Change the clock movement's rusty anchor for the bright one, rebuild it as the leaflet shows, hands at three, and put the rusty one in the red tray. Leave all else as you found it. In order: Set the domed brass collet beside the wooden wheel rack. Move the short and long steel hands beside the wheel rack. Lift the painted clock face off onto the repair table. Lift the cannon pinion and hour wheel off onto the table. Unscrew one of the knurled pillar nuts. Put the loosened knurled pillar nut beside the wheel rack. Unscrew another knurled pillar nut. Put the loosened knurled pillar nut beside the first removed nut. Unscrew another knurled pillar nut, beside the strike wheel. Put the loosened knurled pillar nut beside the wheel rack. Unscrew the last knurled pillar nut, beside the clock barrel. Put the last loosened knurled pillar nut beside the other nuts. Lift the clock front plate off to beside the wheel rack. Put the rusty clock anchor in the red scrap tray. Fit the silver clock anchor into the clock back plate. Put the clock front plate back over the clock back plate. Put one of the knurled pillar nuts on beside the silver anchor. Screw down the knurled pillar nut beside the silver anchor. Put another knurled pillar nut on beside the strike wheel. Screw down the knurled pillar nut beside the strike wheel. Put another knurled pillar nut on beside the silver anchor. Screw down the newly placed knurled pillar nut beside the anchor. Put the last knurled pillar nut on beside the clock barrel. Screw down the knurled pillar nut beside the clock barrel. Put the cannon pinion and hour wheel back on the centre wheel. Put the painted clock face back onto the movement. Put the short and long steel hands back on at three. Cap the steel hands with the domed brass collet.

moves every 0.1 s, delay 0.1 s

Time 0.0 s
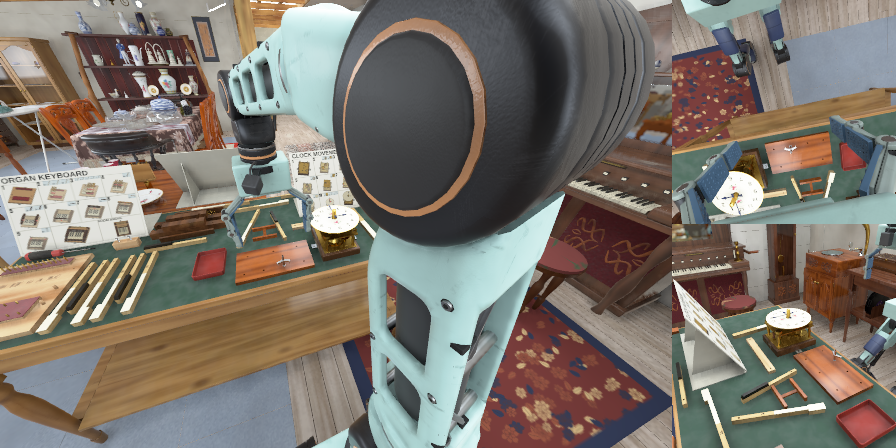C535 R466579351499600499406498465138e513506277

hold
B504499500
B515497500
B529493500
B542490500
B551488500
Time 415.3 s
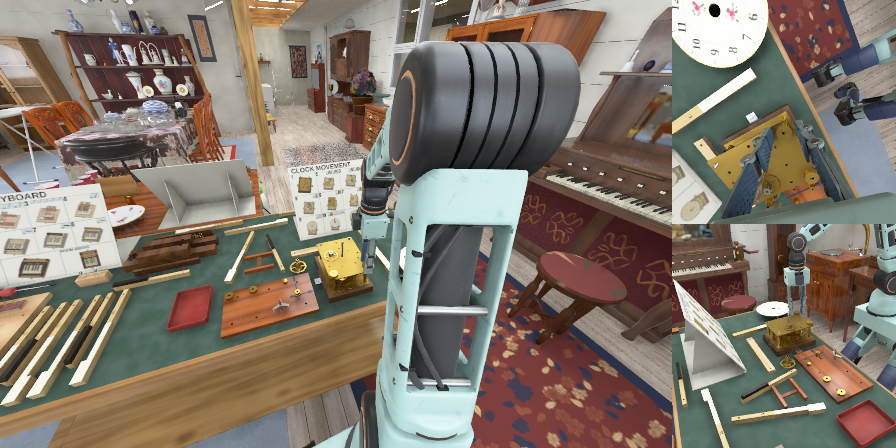C535 R522620372499600497505497400039e522509294

R500500500500530500500
R499500500500530500500
R500500500500530499500
R500500500499530499500
R500500500499530500500
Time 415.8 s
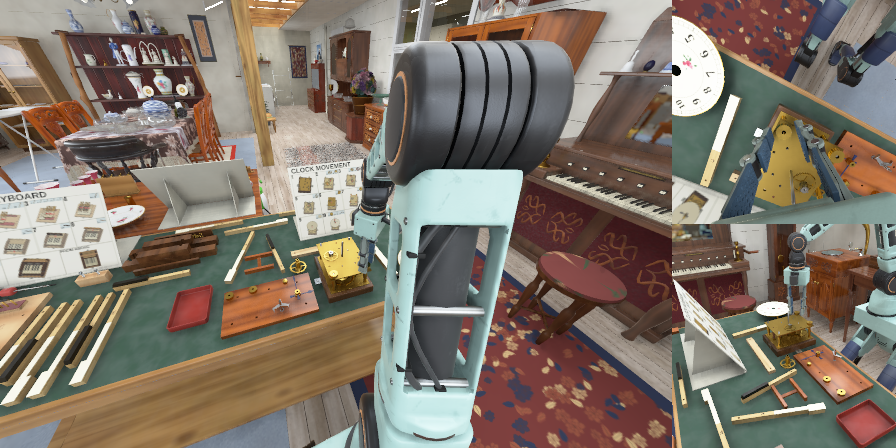C535 R523620372498600498445498417039e521509294

R501500500500530500500
R500500499500530500500
R500500500500530500500
R500500500500530500500
R500500500500530500500
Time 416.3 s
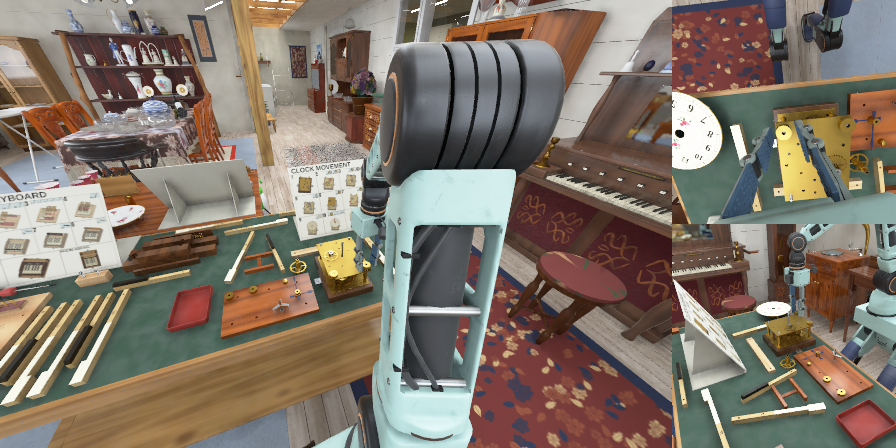C535 R523620371498600499408497461039e520509294

R500500500500530500500
R500500500500530499500
R500500500500530499500
R500500500500530500500
R500500500500530500500
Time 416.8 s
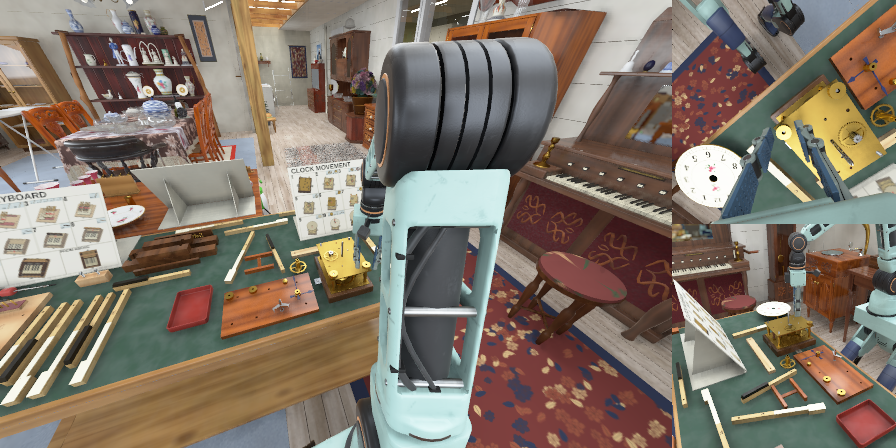C535 R524620371498600500402498518039e518509294

R500500500499523500500
R500500500500511500500
hold
R500500500500500500500
hold
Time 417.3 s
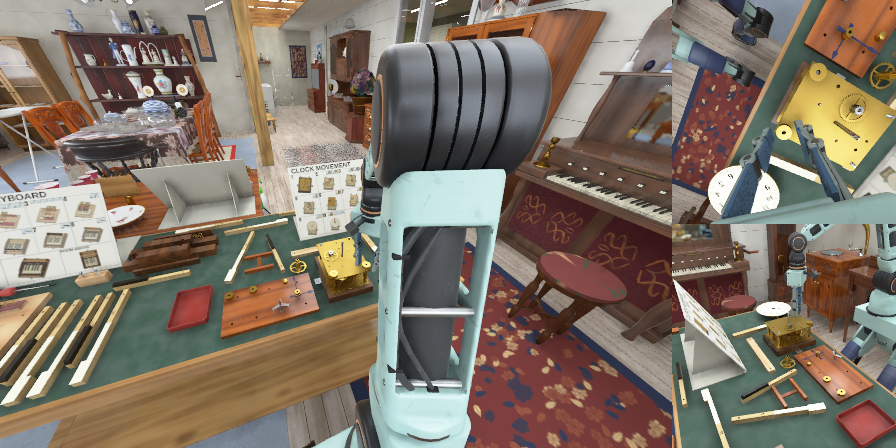C535 R524620370498600501413498549039e518509294

hold
hold
hold
R500500500500500500461
hold
hold
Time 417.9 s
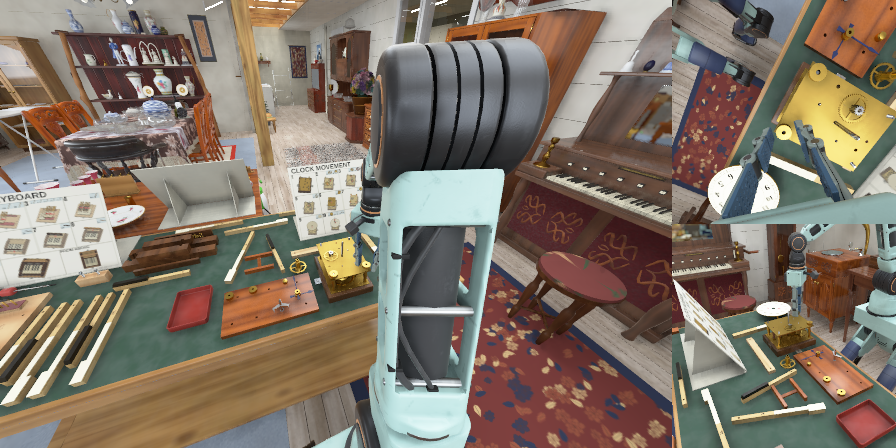C535 R524620371498600500413498549039e518509294

hold
hold
hold
hold
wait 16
R500500500500491500500
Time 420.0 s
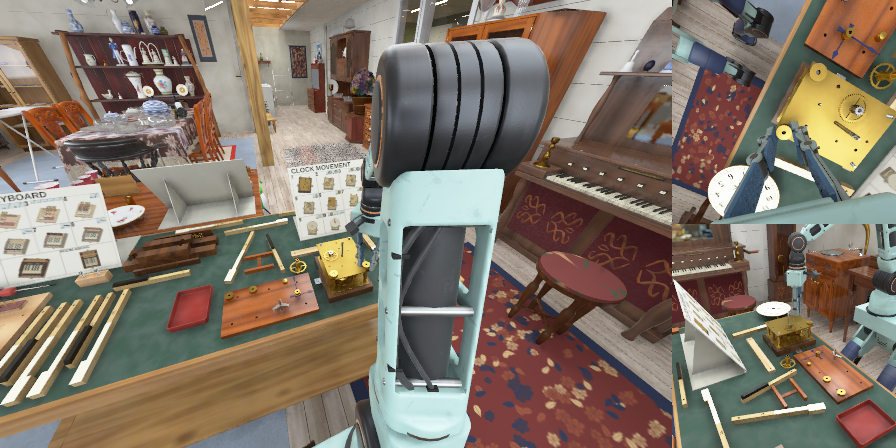C535 R524620371498600500413498549025e518509294

R500500500500475500500
R500500500500465501500
R500500500500461501500
R500500500500461500500
R500500500500461501500
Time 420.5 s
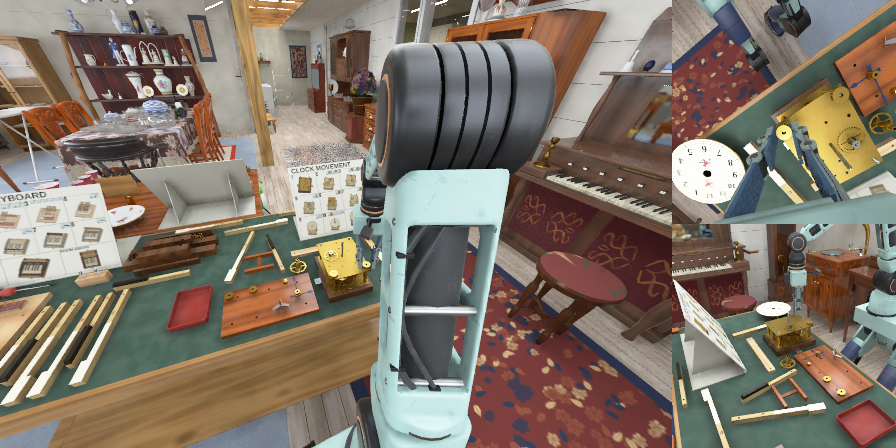C535 R524620371498600499400498504025e519509294

R500500500500461501500
R500500500501461501500
R500500500501460501500
R500500500500461500500
R500500500500461500500
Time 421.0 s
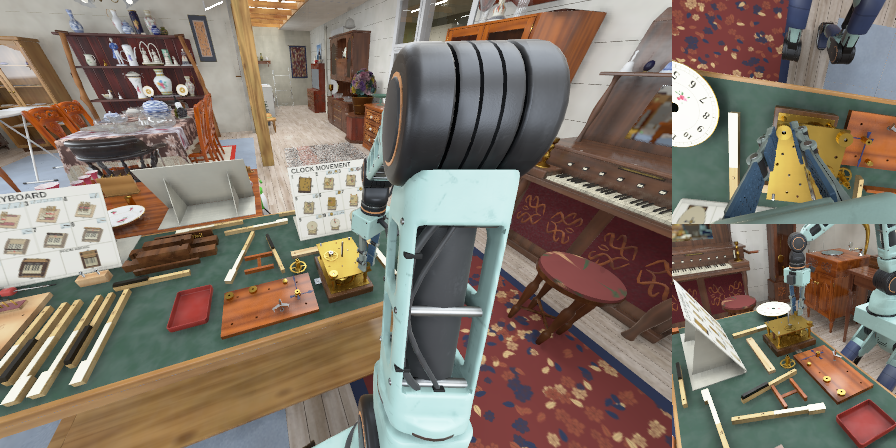C535 R523620372498600498430497429025e520509294

R500500500500461500500
R500500500500461500500
R500500500500461501500
R500500500500461501500
R500500500500461500500
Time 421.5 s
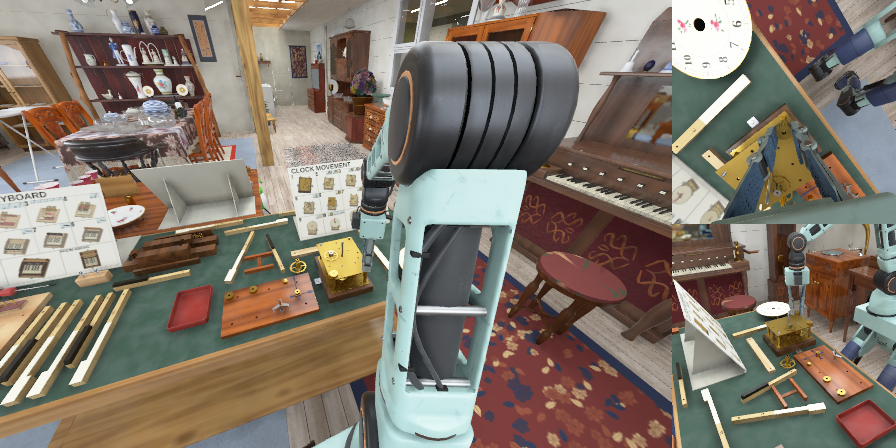C535 R523620372499600497497497400025e522509294

R500500500500461500500
R500500500500461500500
R500500500500462500500
R500500500500462501500
R500500500500461501500
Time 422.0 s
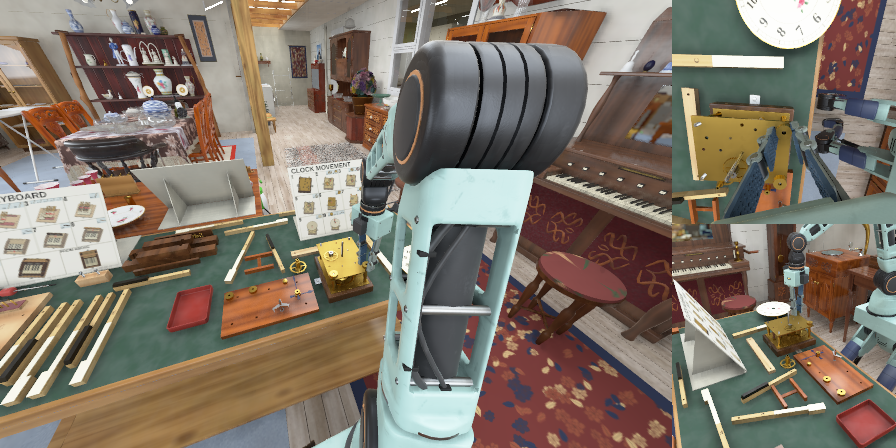C535 R522620371501600497565498424025e523509294

R500500500501469500500
R500500500501486500500
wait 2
R500500500500500500500
hold
R500499500
hold
R500500500
hold
